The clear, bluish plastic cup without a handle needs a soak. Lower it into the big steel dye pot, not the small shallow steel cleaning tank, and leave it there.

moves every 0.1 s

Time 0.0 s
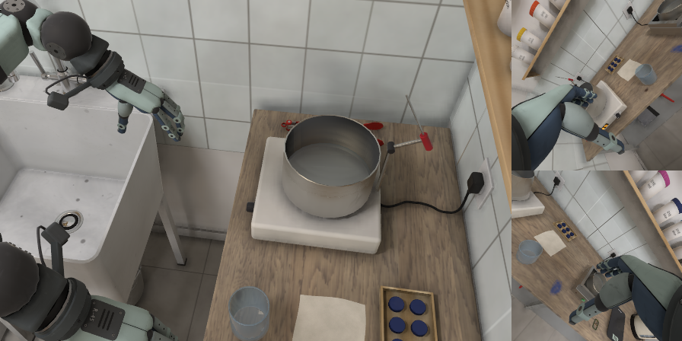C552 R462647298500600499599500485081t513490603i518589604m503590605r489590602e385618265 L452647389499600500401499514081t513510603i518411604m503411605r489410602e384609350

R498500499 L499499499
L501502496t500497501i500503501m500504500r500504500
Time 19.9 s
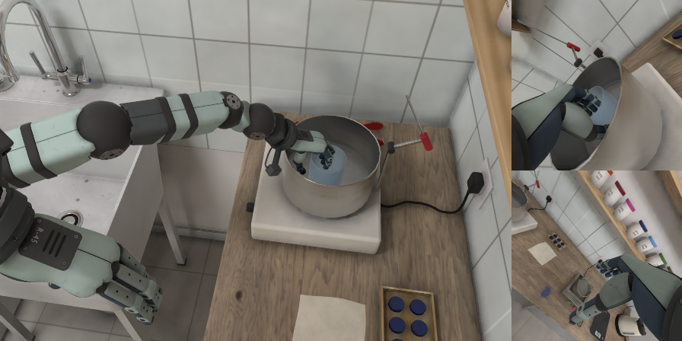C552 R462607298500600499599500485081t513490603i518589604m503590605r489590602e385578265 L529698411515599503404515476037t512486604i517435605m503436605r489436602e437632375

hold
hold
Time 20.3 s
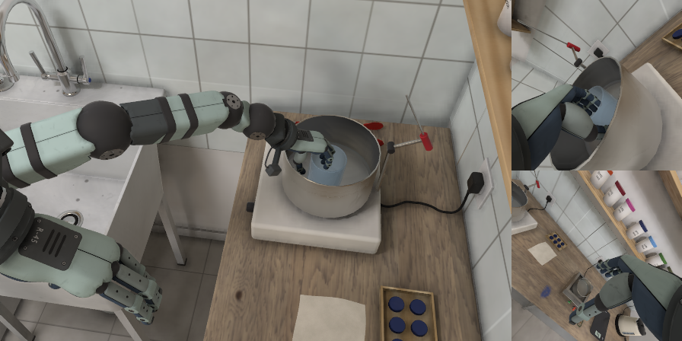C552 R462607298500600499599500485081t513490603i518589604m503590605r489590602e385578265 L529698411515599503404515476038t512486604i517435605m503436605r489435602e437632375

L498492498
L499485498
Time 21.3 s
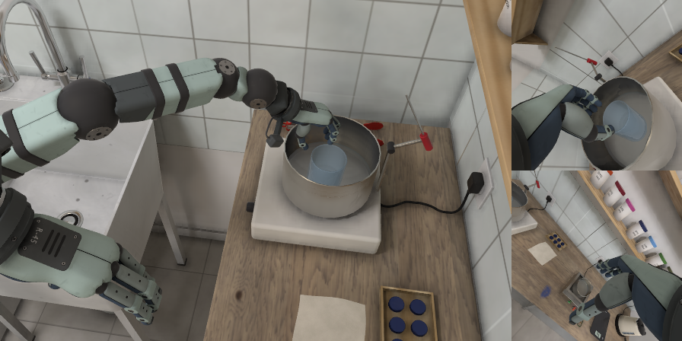C552 R462607298500600499599500485081t513490603i518589604m503590605r489590602e385578265 L529677411514599503404515476038t512486604i517435605m503436605r489435602e435621374

L499490499
L498496498
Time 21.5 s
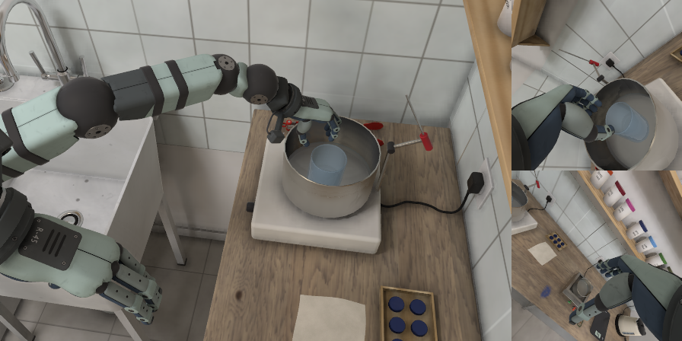C552 R462607298500600499599500485081t513490603i518589604m503590605r489590602e385578265 L530676411514599503404515476038t512486604i517435605m503436605r489435602e435621375

hold
hold
L494493497t501501500i500499500m501498500r500498500
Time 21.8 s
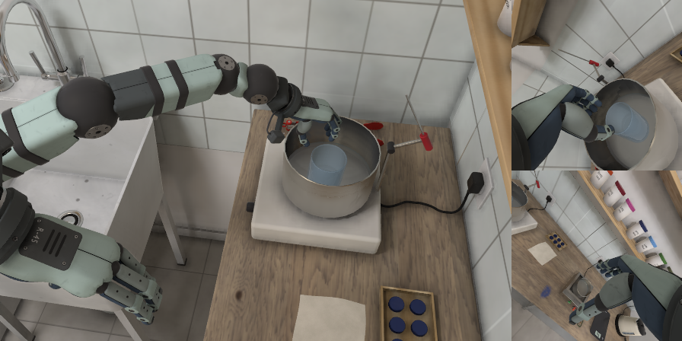C552 R462607298500600499599500485081t513490603i518589604m503590605r489590602e385578265 L530676411514599503404515476038t512486604i517435605m503436605r489435602e435620375

L490487496t501505500i500495500m501494500r500495500e499489492
L487482495t500508500i500492500m500491500r500492500
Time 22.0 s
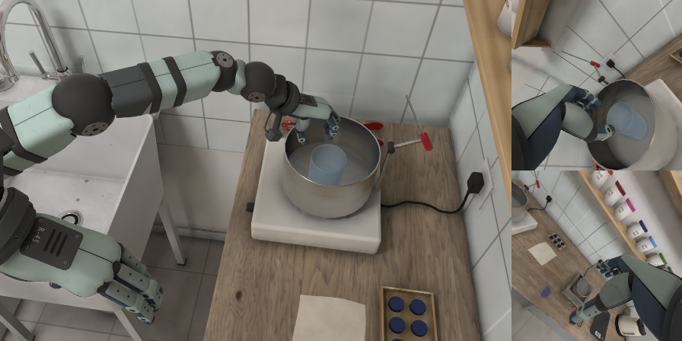C552 R462607298500600499599500485081t513490603i518589604m503590605r489590602e385578265 L528673410514599503404515476041t513487604i517434605m504434605r489433602e434617373

L483481494t500511500i500489500m500489500r500490500
L479480492t500512500i500489500m500489500r500489500
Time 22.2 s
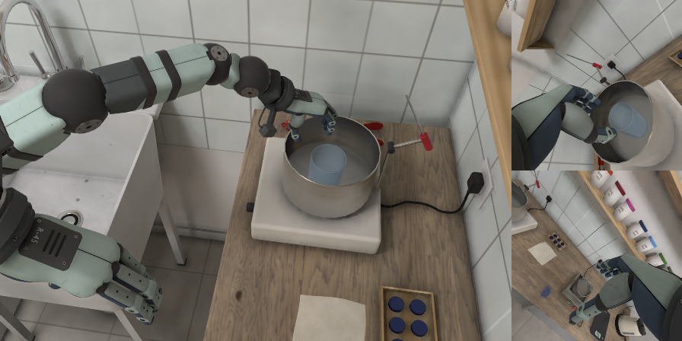C552 R462607298500600499599500485081t513490603i518589604m503590605r489590602e385578265 L525670409514599503404515476053t512493605i517428605m503428605r489427602e433612370

L476480491t500512500i500489500m500489500r500489500
L474482490t500511499i500489499m500489500r500490500
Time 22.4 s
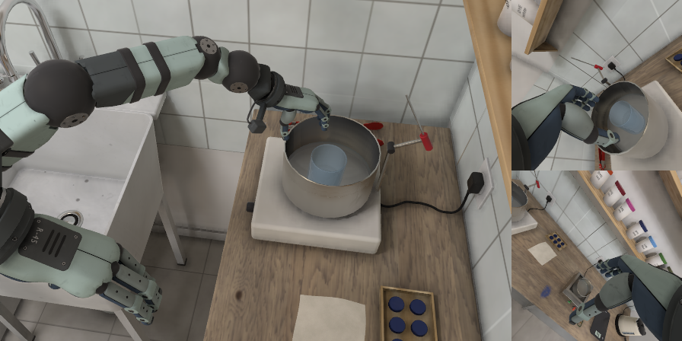C552 R462607298500600499599500485081t513490603i518589604m503590605r489590602e385578265 L520666408515599503404515476068t513501605i517420605m503421605r489420603e431605366

L473484489t500510498m500490500r500490500
L472485487t500506499i500494499m500493500
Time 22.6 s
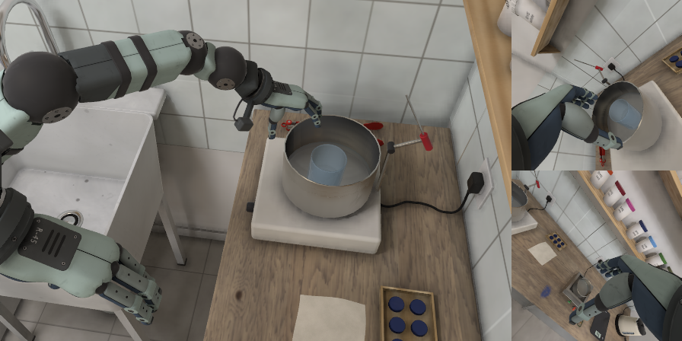C552 R462607298500600499599500485081t513490603i518589604m503590605r489590602e385578265 L516663406515599503404515476077t512506604i517415605m503416605r489416603e428599362

L471485486
L470486486
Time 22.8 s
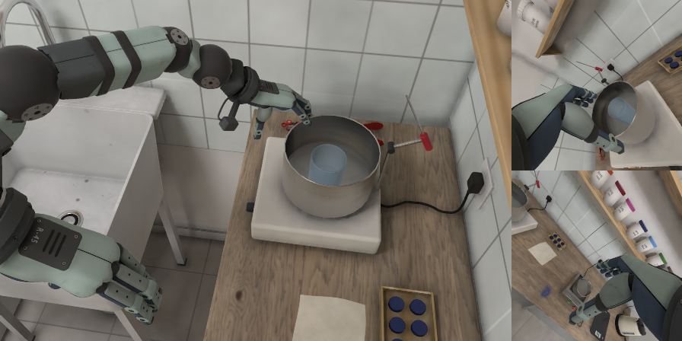C552 R462607298500600499599500485081t513490603i518589604m503590605r489590602e385578265 L510660403515599503404515476081t512510603i517411604m503411605r489411603e424593358

L470488487
L470490488
